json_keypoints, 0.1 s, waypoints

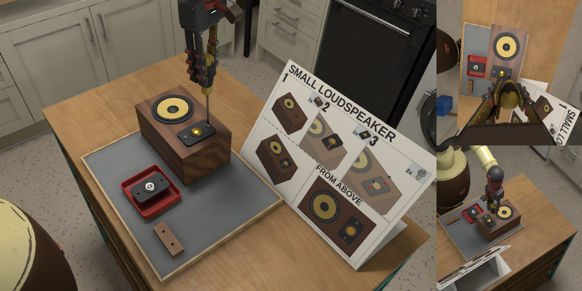R 623 -150 302, 0 0 -100, 100 0 0, 31. Camera 120 -608 803, 52 43 -74, 64 -77 0
{"arm": {"points": [623.9, -149.3, 421.7, 598.2, -149.6, 301.8, 648.7, -149.8, 301.6]}}

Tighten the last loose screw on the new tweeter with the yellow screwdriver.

{"arm": {"points": [621.3, -149.7, 421.2, 602.6, -159.7, 301.3, 639.3, -140.8, 301.1]}}
